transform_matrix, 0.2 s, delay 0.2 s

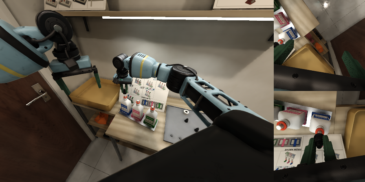R 586 -132 235, 0 0 -100, 46 89 0, 17. L 467 61 404, 0 0 -100, 0 100 0, 110. Base. Camera 109 -31 639, 71 -29 -65, -37 -93 0
right matrix: -0.887 0.461 -0.002 0.586 0.461 0.887 -0.001 -0.132 0.001 -0.002 -1.000 0.235; gripper: 0.017
left matrix: -1.000 -0.001 0.001 0.467 -0.001 1.000 -0.002 0.061 -0.001 -0.002 -1.000 0.404; gripper: 0.110
base: 0.000 0.000 0.000

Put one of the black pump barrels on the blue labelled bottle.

right matrix: -0.887 0.461 -0.001 0.586 0.461 0.887 -0.001 -0.132 0.001 -0.001 -1.000 0.229; gripper: 0.000
left matrix: -1.000 -0.001 0.001 0.467 -0.001 1.000 -0.003 0.061 -0.001 -0.003 -1.000 0.405
